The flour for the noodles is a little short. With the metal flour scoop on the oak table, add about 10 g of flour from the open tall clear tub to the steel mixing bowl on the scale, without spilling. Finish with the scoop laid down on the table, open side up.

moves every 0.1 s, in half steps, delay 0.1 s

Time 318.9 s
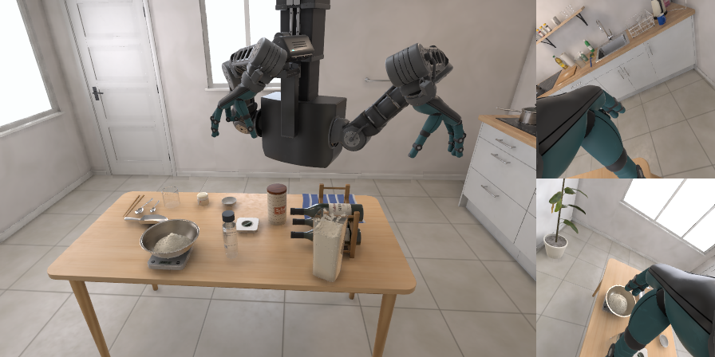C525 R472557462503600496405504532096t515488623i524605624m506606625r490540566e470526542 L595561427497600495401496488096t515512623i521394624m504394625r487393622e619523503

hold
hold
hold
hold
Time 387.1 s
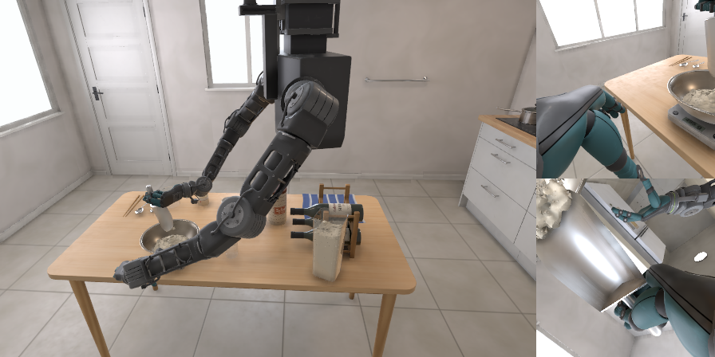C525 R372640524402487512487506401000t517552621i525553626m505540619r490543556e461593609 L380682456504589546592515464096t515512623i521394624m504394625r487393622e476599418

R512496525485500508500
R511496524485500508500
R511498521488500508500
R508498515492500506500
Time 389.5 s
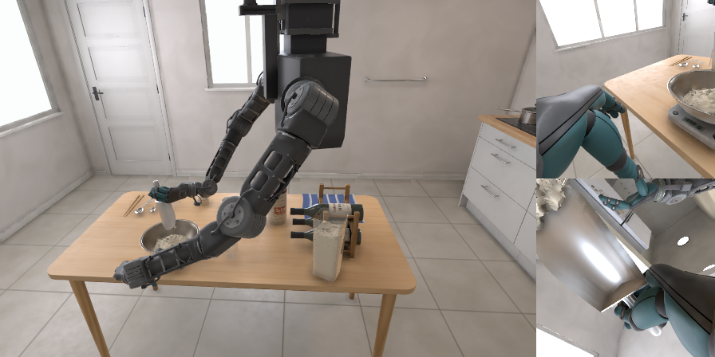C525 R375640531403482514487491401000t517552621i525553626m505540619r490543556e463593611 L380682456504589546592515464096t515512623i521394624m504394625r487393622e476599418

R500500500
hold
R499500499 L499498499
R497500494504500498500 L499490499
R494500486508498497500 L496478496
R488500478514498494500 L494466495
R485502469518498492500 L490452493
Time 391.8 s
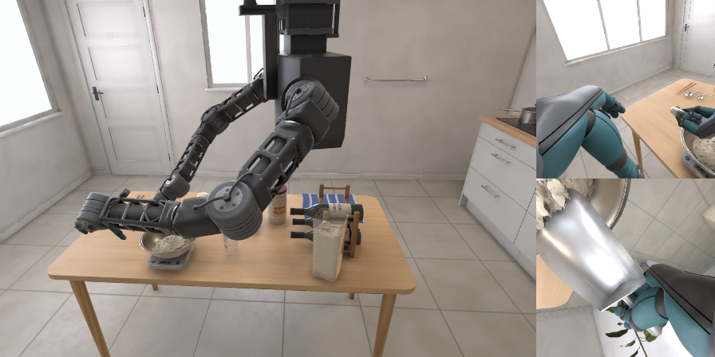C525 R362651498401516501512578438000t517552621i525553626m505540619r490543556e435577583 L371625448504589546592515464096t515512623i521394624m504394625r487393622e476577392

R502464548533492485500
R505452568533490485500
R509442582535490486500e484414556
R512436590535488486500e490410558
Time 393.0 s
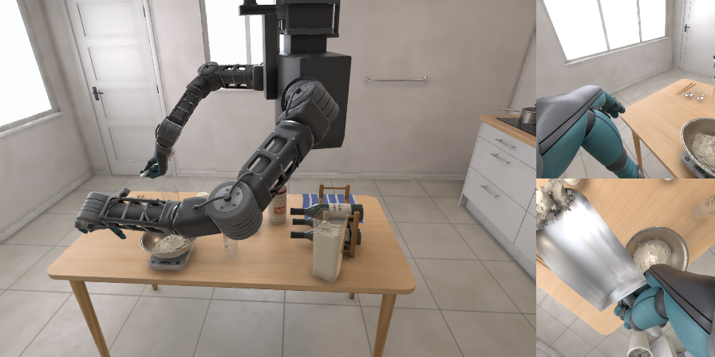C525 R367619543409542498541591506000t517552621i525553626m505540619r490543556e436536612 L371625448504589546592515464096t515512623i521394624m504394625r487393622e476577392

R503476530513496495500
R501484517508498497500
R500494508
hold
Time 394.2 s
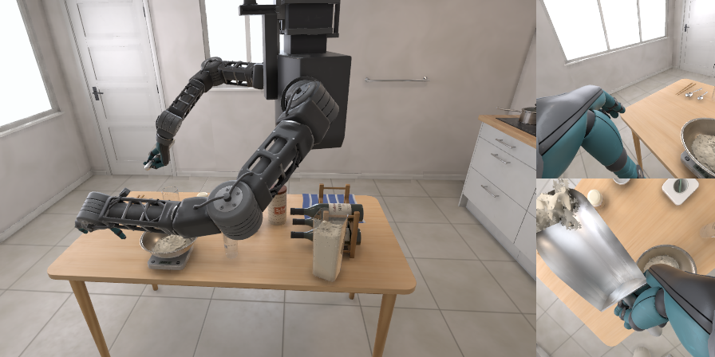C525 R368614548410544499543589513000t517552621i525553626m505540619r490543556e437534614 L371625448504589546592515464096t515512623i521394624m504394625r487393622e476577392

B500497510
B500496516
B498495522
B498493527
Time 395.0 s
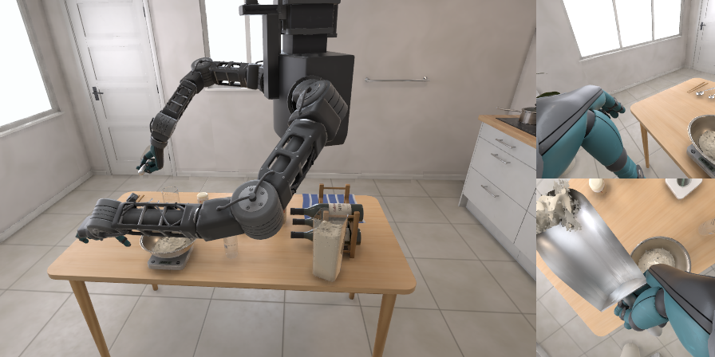C525 R365614533411544487541589519000t517552621i525553626m505540619r490543556e423534606 L380625434498589546596515476096t515512623i521394624m504394625r487393622e494577392

B494484553
B492482558
B490480562
B488478566
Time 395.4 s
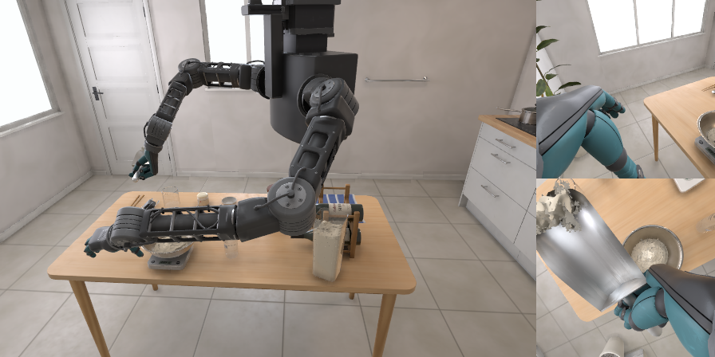C525 R364614516414544474538589525000t517552621i525553626m505540619r490543556e411534597 L395625420491589545598515491096t515512623i521394624m504394625r487393622e515577396

B486476570
B484475574
B481474577
B478473580
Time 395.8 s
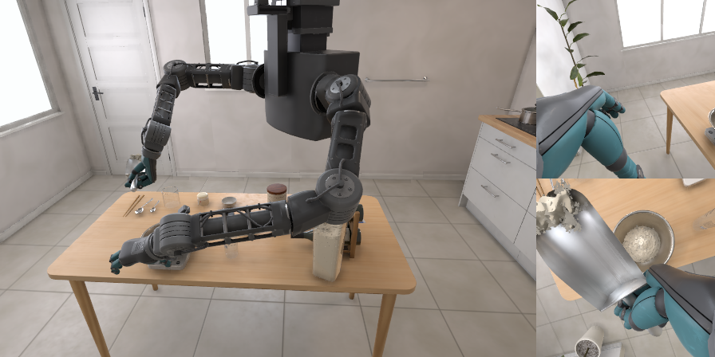C525 R369614495421544457532589532000t517552621i525553626m505540619r490543556e399534584 L419625407482589543598515511096t515512623i521394624m504394625r487393622e542577409

B474472583
B471473585
B469473587
B467474589
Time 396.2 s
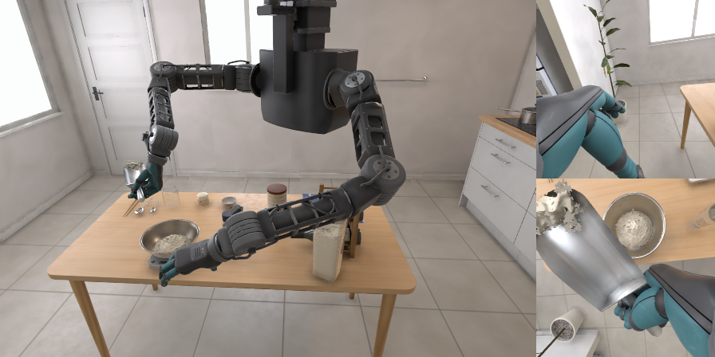C525 R384615475434544440524589539000t517552621i525553626m505540619r490543556e392534568 L453625401472589537593515534096t515512623i521394624m504394625r487393622e573577432

B463476590
B461478591
B459480592
B457483592
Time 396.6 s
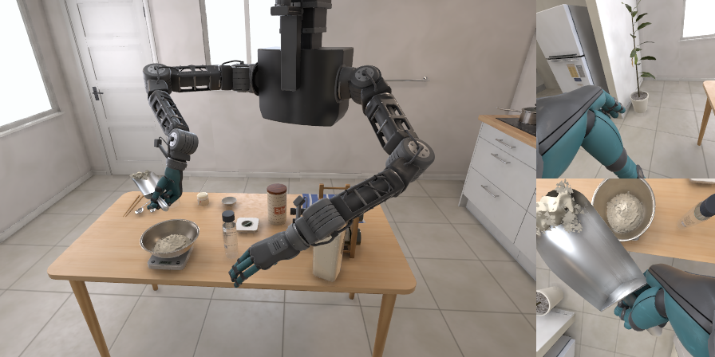C525 R409615459451544425513589544000t517552621i525553626m505540619r490543556e393534551 L495625405464589529581515556096t515512623i521394624m504394625r487393622e603577466

B456485592
B456488591
B457491591
B458495589
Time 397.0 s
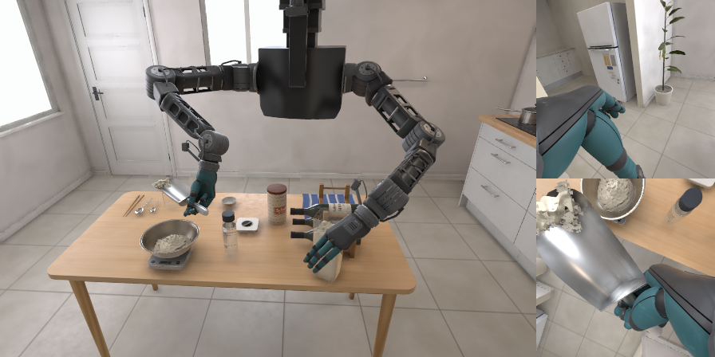C525 R442614450472544415501589546000t517552621i525553626m505540619r490543556e404534535 L539625421457589518564515575096t515512623i521394624m504394625r487393622e628577508

B459498588
B460500585
B462502584
B464504581
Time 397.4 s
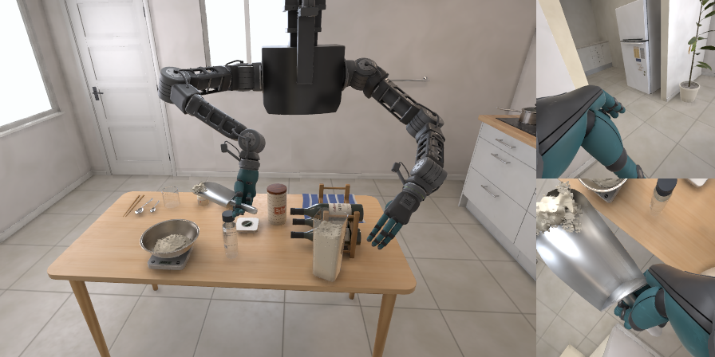C525 R480614450494544410490589545000t517552621i525553626m505540619r490543556e422534522 L581625445454589507543515589096t515512623i521394624m504394625r487393622e646577550

B467506578
B470508574
B473508571
B476508568
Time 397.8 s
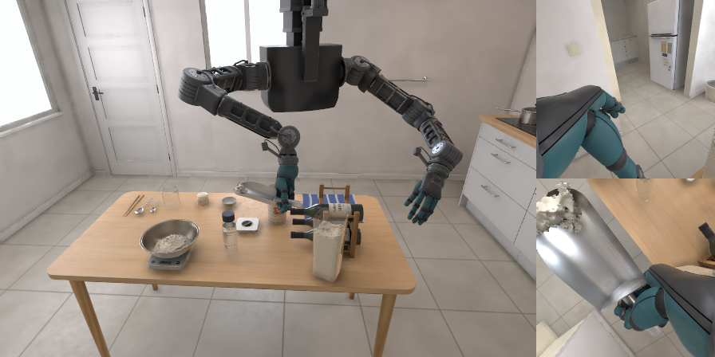C525 R516614456514544411481589541000t517552621i525553626m505540619r490543556e443534513 L615625472454589497523515596096t515512623i521394624m504394625r487393622e656577589

B479509563
B482509559
B484509554
B486508550
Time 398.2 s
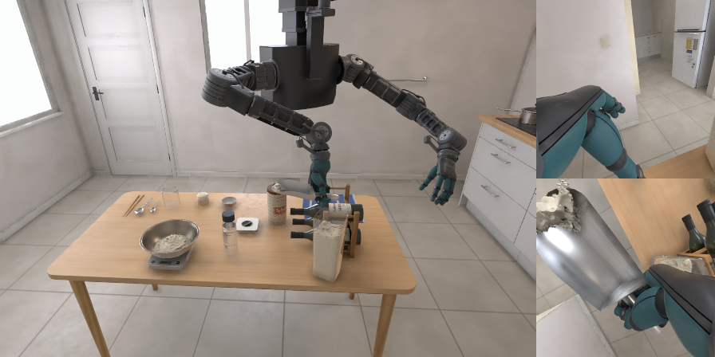C525 R545614464530544415474589537000t517552621i525553626m505540619r490543556e463534508 L640625498455589489505515599096t515512623i521394624m504394625r487393622e660577619

B488507544
B491507539
B493506534
B494505529
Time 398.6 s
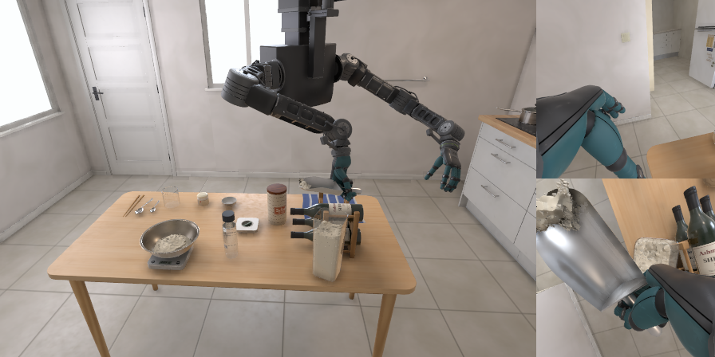C525 R565614472540544420469589534000t517552621i525553626m505540619r490543556e477534506 L655625518457589484493515599096t515512623i521394624m504394625r487393622e660577638

B495504523
B496503517
B497502511
B499501506
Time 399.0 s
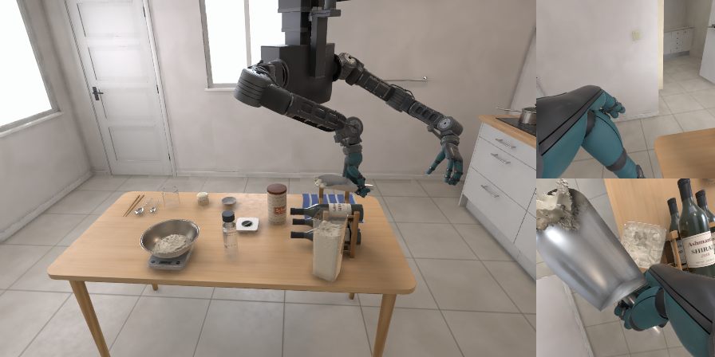C525 R575614477545544422467589532000t517552621i525553626m505540619r490543556e484534505 L661625528458589481487515598096t515512623i521394624m504394625r487393622e659577647

hold
hold
hold
hold
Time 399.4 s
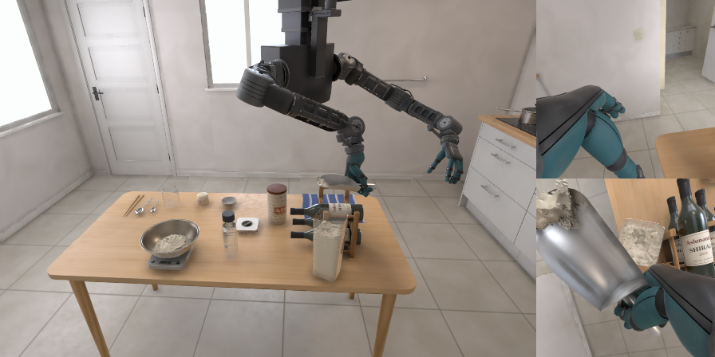C525 R576614477545544422467589531000t517552621i525553626m505540619r490543556e484534505 L662625529458589481487515598096t515512623i521394624m504394625r487393622e659577648

R508502500500504497500
R518504501501508490500
R533506503501514482500
R540510504500518476500
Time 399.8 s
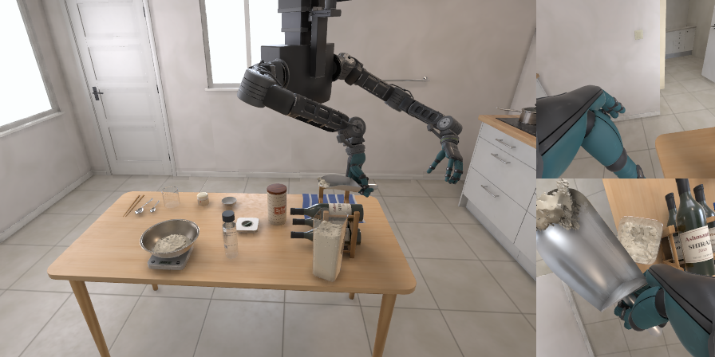C525 R578615477544542421472590533000t517552621i525553626m505540619r490543556e487536505 L662625529458589481487515598096t515512623i521394624m504394625r487393622e659577648

R545512504500522473500
R547512505500522470500
R543510504499524469500
R540512504500524467500
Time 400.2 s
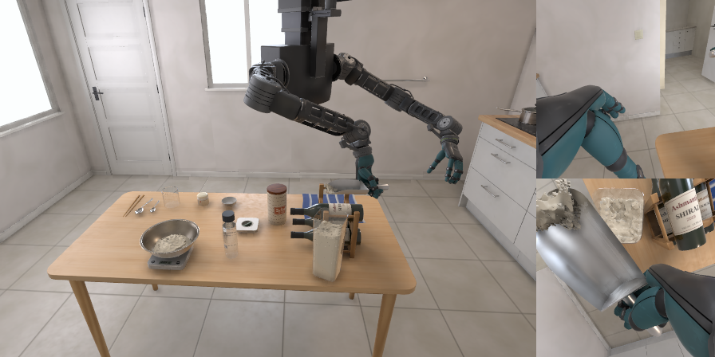C525 R587617478539534415496593536000t517552621i525553626m505540619r490543556e492541505 L662625529458589481487515598096t515512623i521394624m504394625r487393622e659577648

R534512504500524467500
R530512506502522469500
R520506505500518467500
R509498503499516466500
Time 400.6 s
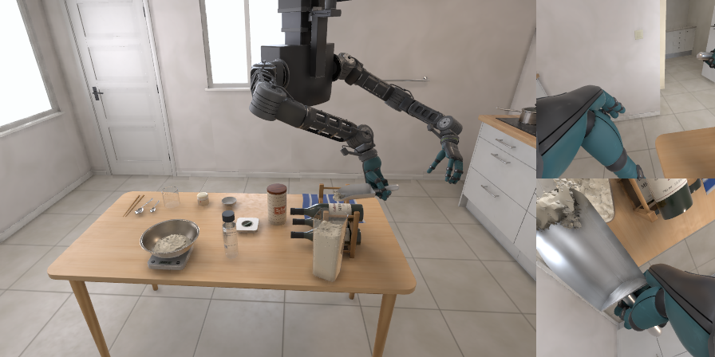C525 R593619479531527409523591535000t517552621i525553626m505540619r490543556e494548505 L662625529458589481487515598096t515512623i521394624m504394625r487393622e659577648

R493488502497510465500
R483480501497506462500
R473476500497502462500
R469474501496502461500
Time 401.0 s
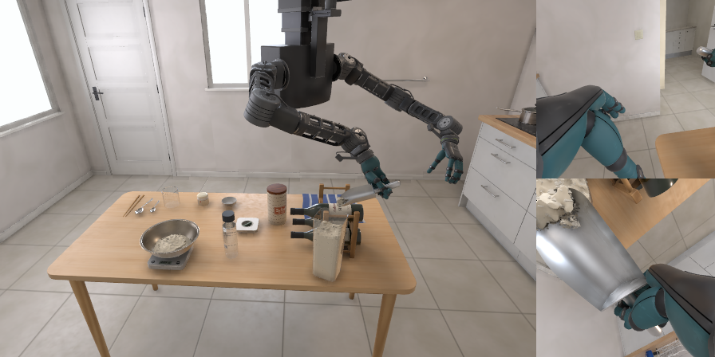C525 R592616479530518406548582531000t517552621i525553626m505540619r490543556e484552506 L662625529458589481487515598096t515512623i521394624m504394625r487393622e659577648

R466476501496500461500
R465480503496500461500
R460482502494502462500
R456484503494502462500
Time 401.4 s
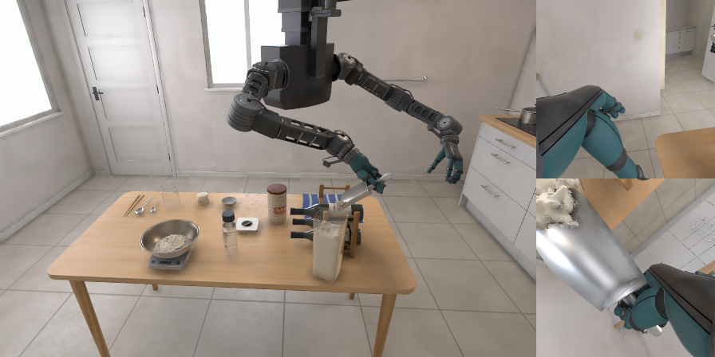C525 R585611479532507406569566528000t517552621i525553626m505540619r490543556e470556510 L662625529458589481487515598096t515512623i521394624m504394625r487393622e659577648

R453486503496502461500
R453488503496500461500
R452490505496500461500
R449492505496500461500
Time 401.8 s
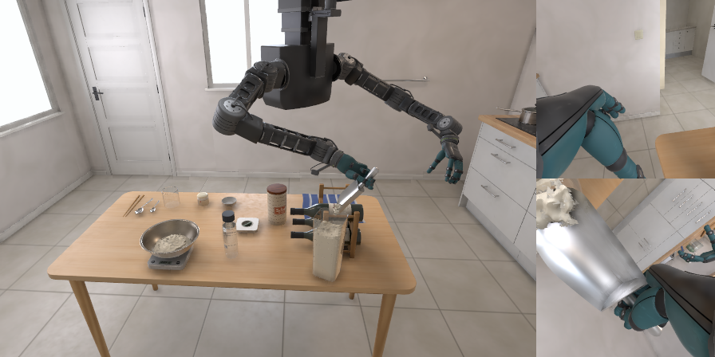C525 R575608479531495405585546526000t517552621i525553626m505540619r490543556e457560516 L662625529458589481487515598096t515512623i521394624m504394625r487393622e659577648

R449498505494500459500
R449500505494500459500
R448504506496500461500e478504515
R444506505496500461500
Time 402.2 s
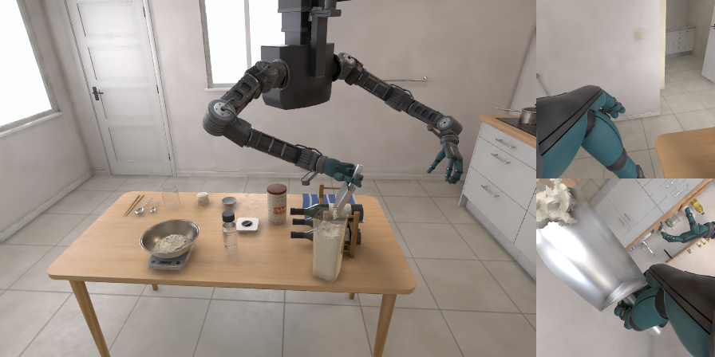C525 R564608480528484405595521524000t517552621i525553626m505540619r490543556e450561520 L662625529458589481487515598096t515512623i521394624m504394625r487393622e659577648

R445508506494500459500
R444510508496500461500
R447508508494500462500
R445508506494500462500
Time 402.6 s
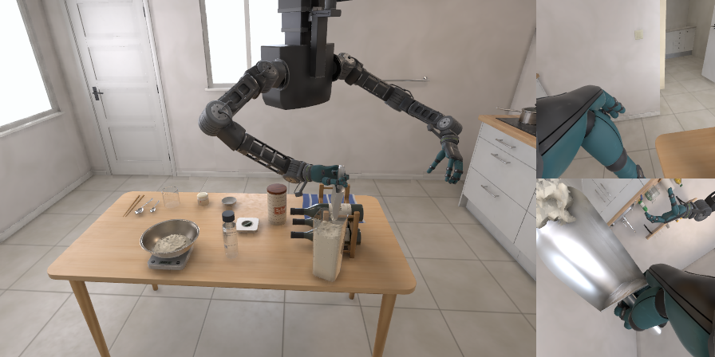C525 R553609482522475406597495524000t517552621i525552626m505540619r490543556e447563523 L662625529458589481487515598096t515512623i521394624m504394625r487393622e659577648

R447510508494500459500
R447514508494500459500
R449520508494500462500m500497498
R451524506494500462500
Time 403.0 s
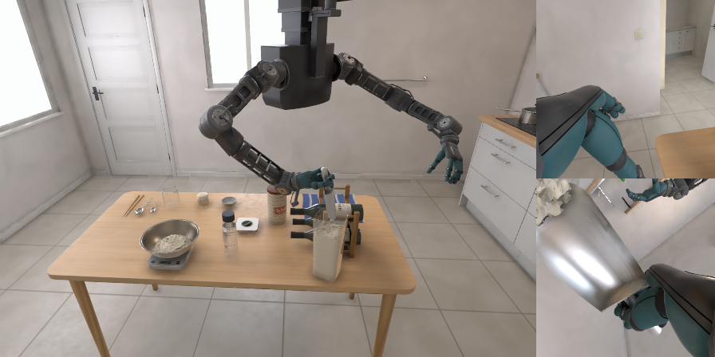C525 R541611483514466407592470525000t517552621i525552626m505540619r490543556e449569524 L662625529458589481487515598096t515512623i521394624m504394625r487393622e659577648

R454524506494502462500
R458524504496502463500
R469520504498500473500
R479516502498500482500
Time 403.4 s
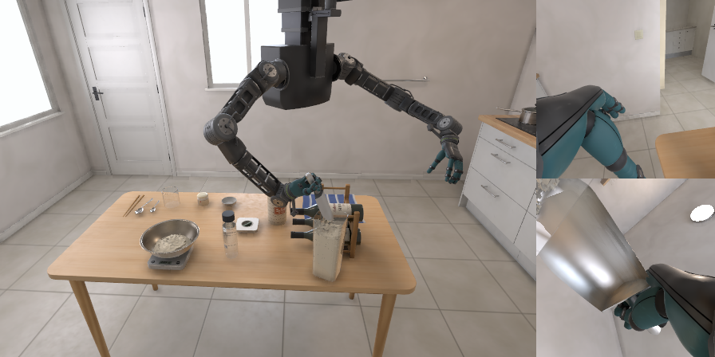C525 R532616485504460408581448526000t516552621i525552626m505540619r490543556e452576526 L662625529458589481487515598096t515512623i521394624m504394625r487393622e659577648

hold
R497502500
hold
hold
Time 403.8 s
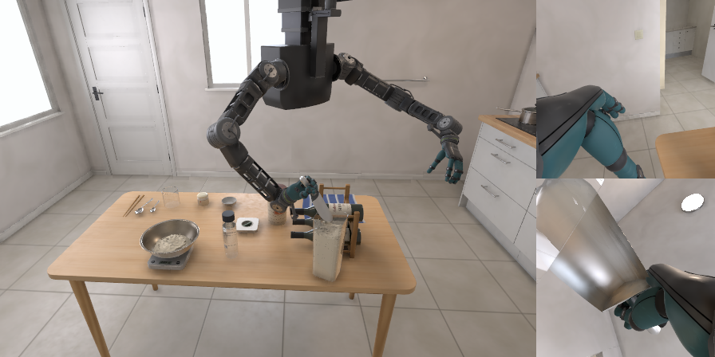C525 R530617485502459409578444527000t516552621i525552626m505540619r490543556e453578526 L662625529458589481487515598096t515512623i521394624m504394625r487393622e659577648

R500500500
hold
hold
hold
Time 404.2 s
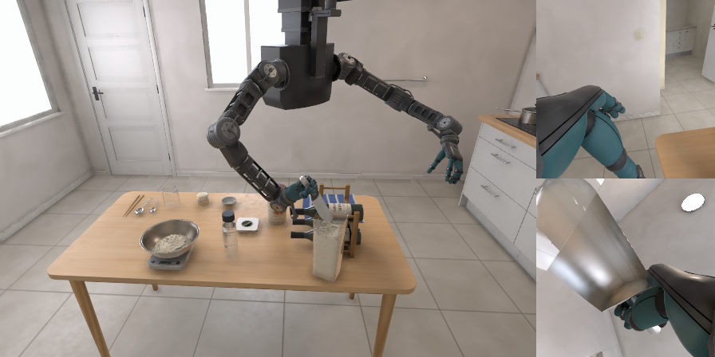C525 R530617485502459409579444527000t516552621i525552626m505540619r490543556e453578526 L662625529458589481487515598096t515512623i521394624m504394625r487393622e659577648

hold
R506496500500500503500
R513492498500502506500
R524486495501502514500
